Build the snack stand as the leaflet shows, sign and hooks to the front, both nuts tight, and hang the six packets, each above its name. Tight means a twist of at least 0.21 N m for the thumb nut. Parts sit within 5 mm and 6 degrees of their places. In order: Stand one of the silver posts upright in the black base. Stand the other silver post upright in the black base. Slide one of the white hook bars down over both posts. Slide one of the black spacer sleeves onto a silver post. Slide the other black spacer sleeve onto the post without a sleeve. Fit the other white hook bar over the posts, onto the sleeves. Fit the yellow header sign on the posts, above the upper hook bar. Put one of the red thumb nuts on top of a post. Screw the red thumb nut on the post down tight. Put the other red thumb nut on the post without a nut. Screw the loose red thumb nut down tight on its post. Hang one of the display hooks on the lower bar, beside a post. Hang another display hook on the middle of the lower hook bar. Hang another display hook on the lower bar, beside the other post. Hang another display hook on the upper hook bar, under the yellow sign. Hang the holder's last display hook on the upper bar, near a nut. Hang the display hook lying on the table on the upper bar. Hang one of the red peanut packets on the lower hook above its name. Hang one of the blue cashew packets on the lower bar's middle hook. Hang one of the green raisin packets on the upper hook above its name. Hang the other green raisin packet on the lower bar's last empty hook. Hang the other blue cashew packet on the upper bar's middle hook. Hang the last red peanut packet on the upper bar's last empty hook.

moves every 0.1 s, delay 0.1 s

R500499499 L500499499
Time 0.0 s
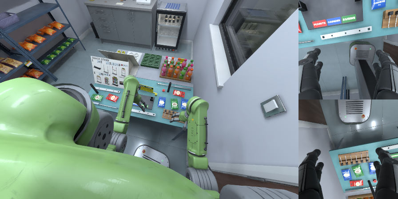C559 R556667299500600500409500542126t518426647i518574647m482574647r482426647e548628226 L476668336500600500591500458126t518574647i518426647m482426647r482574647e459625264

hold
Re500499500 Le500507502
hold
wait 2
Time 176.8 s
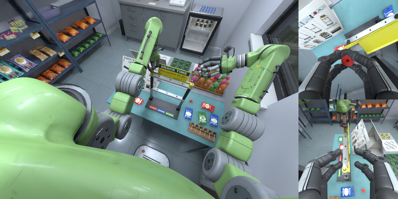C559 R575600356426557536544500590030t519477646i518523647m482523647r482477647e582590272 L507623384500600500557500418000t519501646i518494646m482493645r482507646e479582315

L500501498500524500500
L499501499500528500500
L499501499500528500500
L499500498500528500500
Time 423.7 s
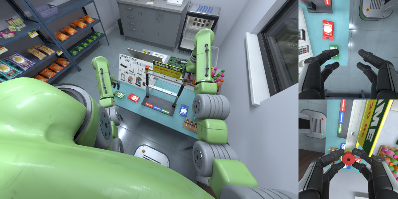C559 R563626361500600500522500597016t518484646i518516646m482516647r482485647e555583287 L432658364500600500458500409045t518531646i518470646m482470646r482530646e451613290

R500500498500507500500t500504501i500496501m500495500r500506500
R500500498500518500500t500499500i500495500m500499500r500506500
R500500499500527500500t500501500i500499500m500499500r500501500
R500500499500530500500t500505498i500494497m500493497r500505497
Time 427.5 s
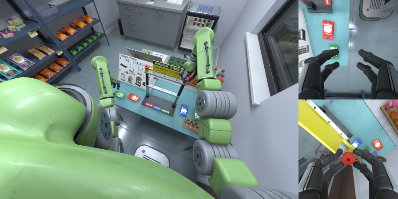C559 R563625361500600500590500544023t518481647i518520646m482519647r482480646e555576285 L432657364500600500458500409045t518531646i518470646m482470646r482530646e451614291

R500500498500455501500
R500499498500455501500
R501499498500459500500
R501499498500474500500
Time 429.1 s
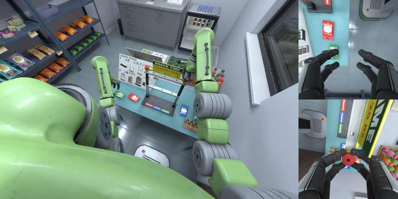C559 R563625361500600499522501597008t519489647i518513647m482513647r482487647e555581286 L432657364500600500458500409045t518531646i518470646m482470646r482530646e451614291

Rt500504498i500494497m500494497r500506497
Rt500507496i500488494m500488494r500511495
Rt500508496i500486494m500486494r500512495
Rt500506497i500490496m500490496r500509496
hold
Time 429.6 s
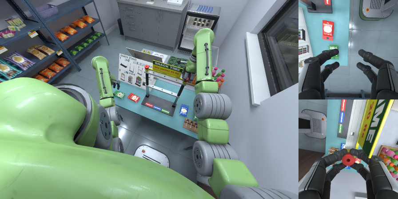C559 R563625361500600499522501597004t519491646i518511646m482510646r482488646e555581286 L432657364500600500458500409045t518531646i518470646m482470646r482530646e451614291

R501498498500506500500i500491497
R501498498500518500500
R501498498501527500500
R501498498501530500500
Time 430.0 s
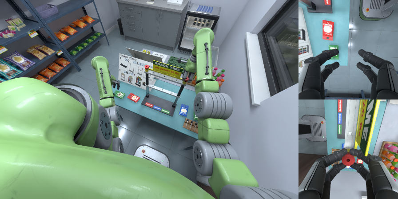C559 R563625361500600499538501592004t519491646i518511646m482510646r482488646e555580286 L432657363500600500458500409045t518531646i518470646m482470646r482530646e451614291

R501498497500530500500
R501498497500530500500
R501498498500530500500
R501498498500529500500
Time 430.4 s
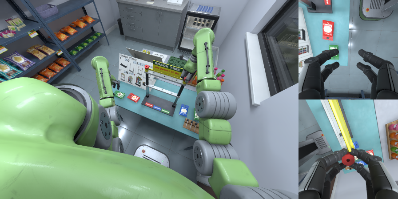C559 R563625361499600500574501567004t519491646i518511646m482510646r482488646e555577285 L432657363500600500458500409045t518531646i518470646m482470646r482530646e451614290

R500498497500529500500
R500498497501530500500i500491496m500490496r500510496
R500498498501530500500i500490496m500489496
R500498498500530500500r500511496
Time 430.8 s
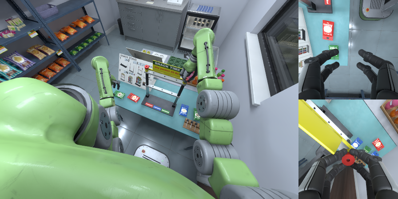C559 R563625360499600500596501529004t519491646i518511646m482511646r482488646e555574284 L432657363500600500458500409045t518531646i518470646m482470646r482530646e451614290

R500498498500523500500t499507497m500489495
R500498498500511500500
R500498498500503500500
hold
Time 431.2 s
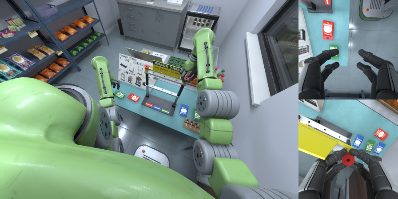C559 R563625361499600500600501503004t519491646i518510646m482510646r482489646e555574285 L432657363500600500458500409045t518531646i518470646m482470646r482530646e451614291

hold
Rt500503499i500495498m500494498r500505498
Rt500499500i500499500m500499500r500501500
Ri500501500m500501500r500499500
Rt500499500i500502500m500502500r500499500
Rt500498499i500502499m500502499r500498499
Rt500497500i500502500m500502500r500497500
Rt500493500i500506500m500506500r500494500
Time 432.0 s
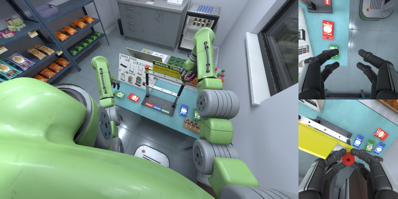C559 R563625361499600500600501503009t519488646i518513646m482513646r482486646e555574285 L432657364500600500458500409045t518531646i518470646m482470646r482530646e451614291

Ri500506500m500506500
Ri500504500m500504500r500497500
hold
R500499498500490500500e500509503 Le500499501
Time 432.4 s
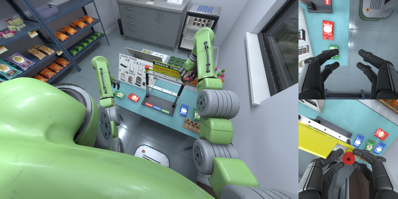C559 R563625361499600500600501503021t519482646i518519646m482519647r482481646e555574285 L432657364500600500458500409045t518531646i518470646m482470646r482530646e451614291

R500499498500473500500
R501500498500460500500
R501500498500455500500
R501500498500455500500
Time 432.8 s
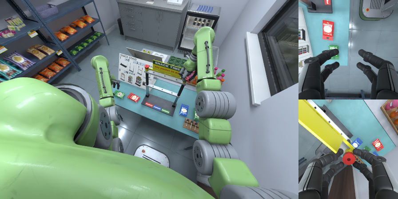C559 R563624361500600500590501544021t519482646i518519646m482519647r482481646e555577286 L432656364500600500458500409045t518531646i518470646m482470646r482530646e451613291

R501499498500455500500
R501499498500455501500
R501500498500456501500
R501500498500465500500
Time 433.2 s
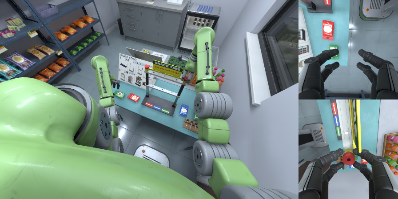C559 R563624361499600499544501590021t519482646i518519646m482519647r482481646e555580286 L432656364500600500458500409045t518531646i518470646m482470646r482530646e451613291

R500499498500483500500
R500499498
hold
R501499498501500500500
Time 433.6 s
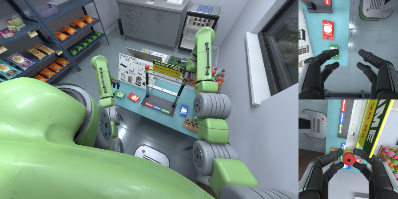C559 R563624361499600499522501598021t519482646i518519646m482519647r482481646e555582287 L432656364500600500458500409045t518531646i518470646m482470646r482530646e451613291

hold
R501499498500500500500
Rt499504500i500496500m500495500r500504500
hold
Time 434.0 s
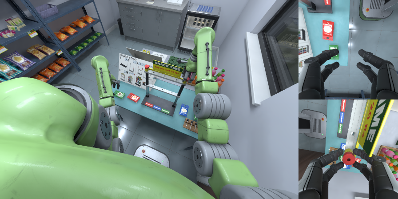C559 R563624361499600499522501598021t519482646i518519646m482519647r482481646e555582287 L432656364500600500458500409045t518531646i518470646m482470646r482530646e451613291

Ri500496500m500495500r500504500
Rt500504500i500496500m500495500r500504500
Ri500496500m500495500r500504500
Rt500499500i500496500m500500499r500504500
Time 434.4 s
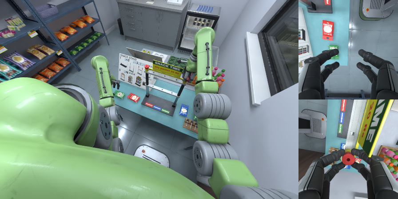C559 R563624361499600499522501598012t518486646i518514646m482514647r482486646e555582287 L432656364500600500458500409045t518531646i518470646m482470646r482530646e451613291

Ri500496500m500500499r500505500
Rt500499500i500501500r500505500
R500500498500507500500t500502500i500497499m500497499r500502499e500502502 Le500499501
R500500498500518500500t500506498i500492496m500491497r500507496e500500502
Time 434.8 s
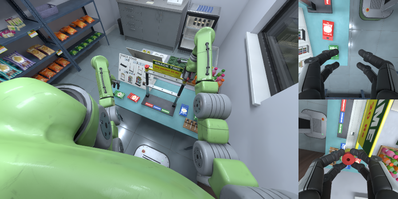C559 R563624361499600499523501597012t518485646i518513647m482514647r482490647e555582287 L432656364500600500458500409045t518531646i518470646m482470646r482530646e451613291

R501499498500526500500t500508497i500489495m500488495r500509495
R501498498500530500500m500490496
R501498498501530500500m500492497
R501498498501530500500i500492497r500508497
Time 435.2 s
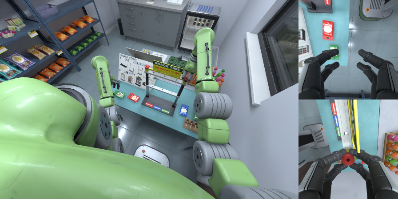C559 R563625361499600499558501582004t518489645i518509645m482509645r482492645e555581286 L432657363500600500458500409045t518531646i518470646m482470646r482530646e451613290

R501498497500530500500t500505498i500491497m500492497e500500502 Le500499501
R500498497500530500500r500509497e500501503
R500498498500529500500i500491496m500492497r500509496e500500502
R500498498500529500500t500506498i500490496m500491497r500510496e500499502
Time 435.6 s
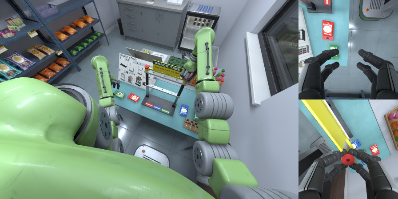C559 R563625360499600500587501550003t519489645i518508645m482508645r482492646e555580286 L432657363500600500458500409045t518531646i518470646m482470646r482530646e451613290

R501498498500530500500e500499502
R501498498500530500500m500491496e500500502
R501499498500523500500t499506498i500489496m500490496r500511495e500500502
R500499498501512500500r500512495
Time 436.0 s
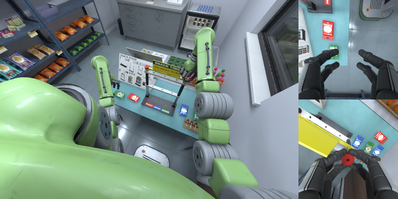C559 R563624360499600500600501509001t519490645i518508645m482508645r482492646e555580286 L432656363500600500458500409045t518531646i518470646m482470646r482530646e451612290

Ri500488495m500489496
R500499498500500500500t499507497m500489495r500513494
Ri500487494m500488495
Rr500514494
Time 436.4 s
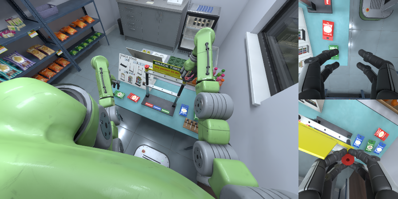C559 R563625361499600500600501503001t519491645i518508646m482507645r482492646e555580286 L432656364500600500458500409045t518531646i518470646m482470646r482530646e451612290

Rt500506497i500489495m500490495r500512495
Rt500500499i500498498m500499498r500503498
Rt499493501i500508500m500508501r500493500
Rt499491502i500511501m500511502r500489501
Rt499490501i500512501m500512501r500488501
Rt500493501i500509501m500510501r500490501
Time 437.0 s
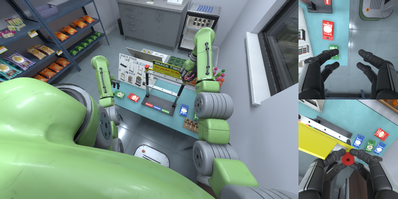C559 R563625361499600500600501504012t519485646i518513646m482513646r482487646e555580286 L432656364500600500458500409045t518531646i518470646m482470646r482530646e451612290

R501499498t500498500i500503500m500503500r500497500
Rt500501500r500501500
R501499498500490500500i500498500m500498500
R501499498500473500500
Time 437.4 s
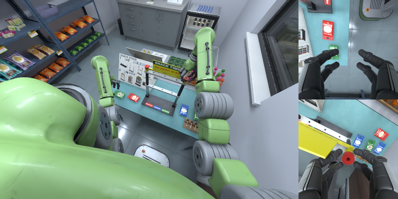C559 R563624361499600500600501504025t518480647i518521646m482520647r482479647e555580286 L432656364500600500458500409045t518531646i518470646m482470646r482530646e451612290

R500499498500460500500
R500500498500456500500
R500499498501455500500
R500499498500455500500e500502502
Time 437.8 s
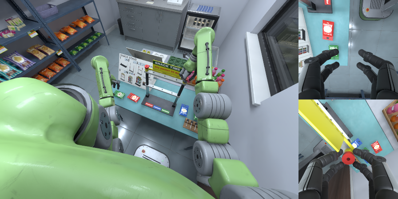C559 R563624361500600500586501551022t518481647i518519646m482519647r482481647e555582287 L432656364500600500458500409045t518531646i518470646m482470646r482530646e451612290

R500499498500455500500e500499502
R500499498500455501500e501499502
R501500498500465501500e501501502
R501499498500483500500
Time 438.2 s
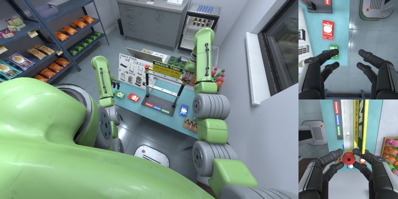C559 R563625361499600500536501593022t518481647i518519646m482519647r482481647e555583287 L432657364500600500458500409045t518531646i518470646m482470646r482530646e451613290

hold
hold
R501499498500500500500
hold
hold
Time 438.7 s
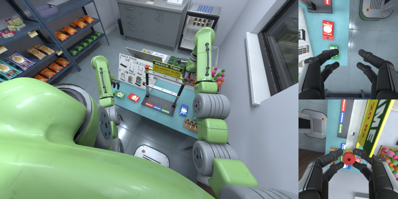C559 R563624361500600499522501598022t518481647i518519646m482519647r482481647e555583287 L432657364500600500458500409045t518531646i518470646m482470646r482530646e451612290

hold
hold
R500500499
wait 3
Rt500505500i500495500m500495500r500505500
hold
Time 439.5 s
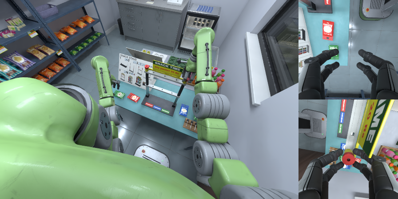C559 R563625361500600499522501598022t518481647i518519646m482519647r482481647e555583287 L432657364500600500458500409045t518531646i518470646m482470646r482530646e451612290

Rt500505500i500495500m500495500r500505500
Rt500505500i500495500m500495500r500505500
Rt500505500i500495500m500495500r500505500
Rt500505500i500500499m500495500r500502500
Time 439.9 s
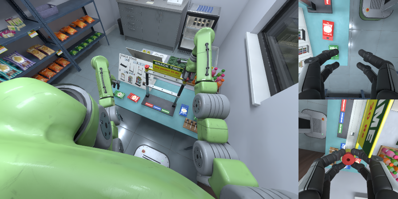C559 R563624361499600499522501598010t518488647i518514647m482513647r482487647e555583287 L432657364500600500458500409045t518531646i518470646m482470646r482530646e451612290

Rt500501499i500497499m500498499r500503499
Rt500504498i500491497m500493497r500508497
R500500498500506500500t500508496i500485494m500487494r500514494
R500500498500518500500t500510496i500483493m500485493r500516493
R500499498500527500500t500509496i500485494
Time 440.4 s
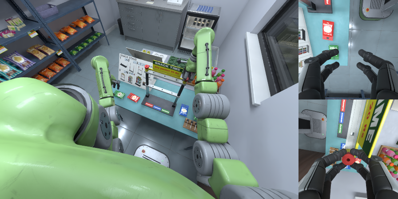C559 R563625361500600499525501597006t519490646i518512646m482510646r482489647e555583287 L432657364500600500458500409045t518531646i518470646m482470646r482530646e451613290

R501499498501530500500i500486494m500487494
R501499498501530500500
R501499498500530500500
R500499498500530500500
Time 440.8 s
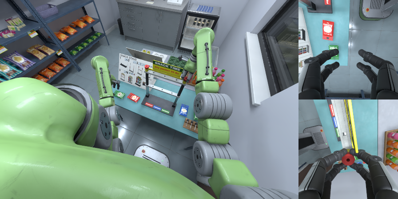C559 R563625361499600500562501579004t519491646i518511646m482509646r482489646e555580286 L432657364500600500458500409045t518531646i518470646m482470646r482530646e451612290

R500499498500529500500
R501499498500529500500
R501499498500530500500
R501499498500530500500
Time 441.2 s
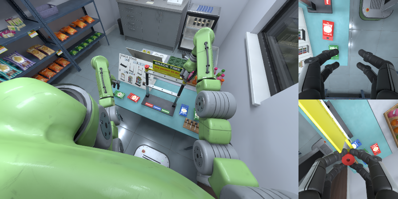C559 R563625361499600500589501545004t519491646i518511646m482509646r482489646e555576285 L432657364500600500458500409045t518531646i518470646m482470646r482530646e451612290

R500499498500530500500e501494501 Le500504503
R501499498500523500500
R501499498500511500500
Re500524505
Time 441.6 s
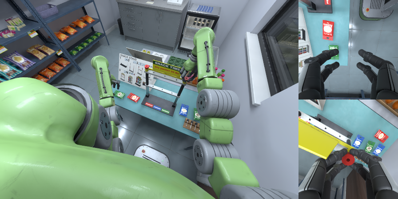C559 R563625361499600500600501506004t519491646i518511646m482509646r482489646e555574285 L432656364500600500458500409045t518531646i518470646m482470646r482530646e451613291

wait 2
Rt500504498i500493497m500494497r500507497
Rt499500500i500499500m500500501r500501500
Rt500499500i500501500m500501500r500499500
R500499498t500499500i500501500m500501500r500499500
Rt500498499i500502499m500502499r500498499
Rt500497500i500503500m500503500r500498500
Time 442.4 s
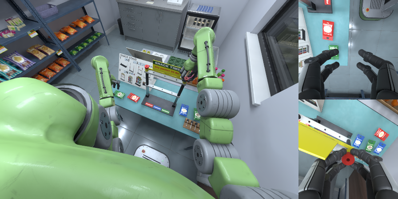C559 R563625361499600500600501504008t519489646i518513647m482511646r482487647e555574285 L432656364500600500458500409045t518531646i518470646m482470646r482530646e451613291

Rt499492500i500507500m500508500r500494500
Ri500507500m500508500r500494500
Ri500504500m500505500r500496500
Ri500501500
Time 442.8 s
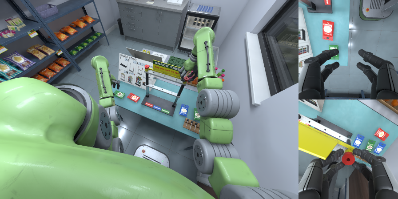C559 R563625361499600500600501504022t518482646i518519646m482518646r482482646e555574285 L432656364500600500458500409045t518531646i518470646m482470646r482530646e451613291

R501499498501491500500e500510503 Le500499501
R501499498501473500500i500499500
R501500498500460500500
R501499498500456500500
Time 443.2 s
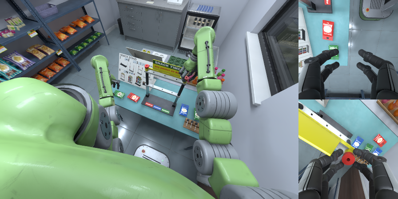C559 R563623361499600500596501529023t518481646i518519646m482519646r482481646e555576285 L432656364500600500458500409045t518531646i518470646m482470646r482530646e451612291

R500500498500455500500
R500500498500455500500
R500500498500456500500
R501499499500456500500
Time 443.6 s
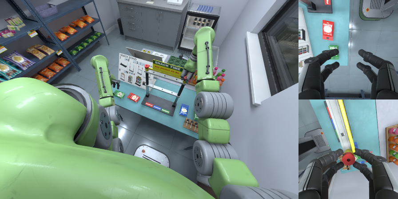C559 R563624361499600500558501581022t518481646i518519646m482519646r482481646e555579286 L432656364500600500458500409045t518531646i518470646m482470646r482530646e451612291

R501499499500465500500
R501499499500482500500
hold
hold
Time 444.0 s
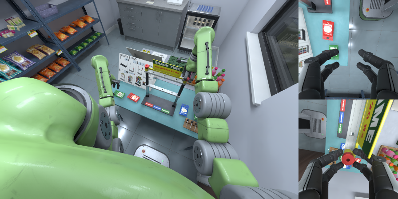C559 R563624361500600499522501598022t518481646i518519646m482519646r482481646e555581287 L432656364500600500458500409045t518531646i518470646m482470646r482530646e451612291

Rt500501500i500498500m500499500r500502500
Rt500503500i500496500m500496500r500505500
hold
Rt500503500i500496500m500496500r500505500
Rt500503500i500496500m500496500r500505500
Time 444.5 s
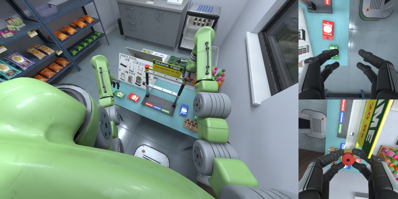C559 R563624361500600499522501597017t518483646i518516646m482516646r482485647e555581287 L432656364500600500458500409045t518531646i518470646m482470646r482530646e451612291

Rt500503500i500496500r500505500
Rt500503501i500496501m500496501r500505500
Rt500503501i500496501m500501501r500500499
Rt501500500i500499499m500499499r500503499
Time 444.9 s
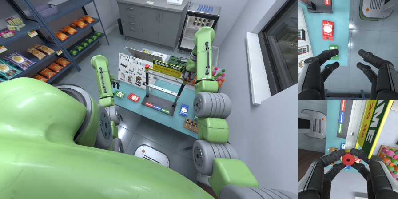C559 R563624361500600499522501597010t518486646i518512647m482513647r482488647e555581287 L432656364500600500458500409045t518531646i518470646m482470646r482530646e451612291

R500500498t500503498i500493497m500493497r500508497
R500500498500502500500t500506497i500490495m500488495r500512495
R500499498500512500500m500490496e501501501 Le500499501
R500499497501523500500
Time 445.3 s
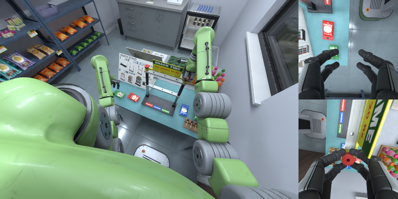C559 R563624361500600499525501597006t519488646i518510646m482511646r482490646e555581287 L432656364500600500458500409045t518531646i518470646m482470646r482530646e451612291

R501499497501529500500
R501498498500530500500t500506498i500491496m500490496r500511496
R501498498500530500500t500505498i500492497m500492497r500509497
R501498498500530500500m500492497e501497501 Le500499501
